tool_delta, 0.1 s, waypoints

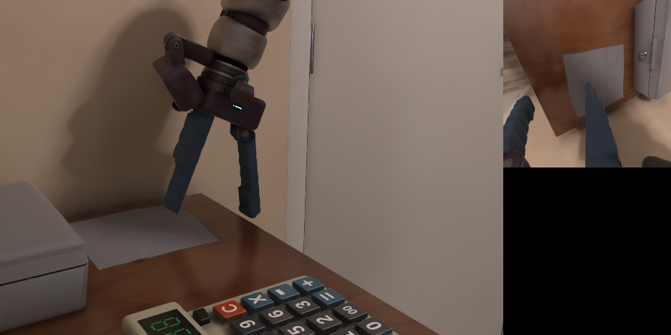R -107 278 759, -35 91 -21, -78 -41 -47, 116. Camera 313, 0 28 96, 100 0 0

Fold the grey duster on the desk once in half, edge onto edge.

R503489518495500501500
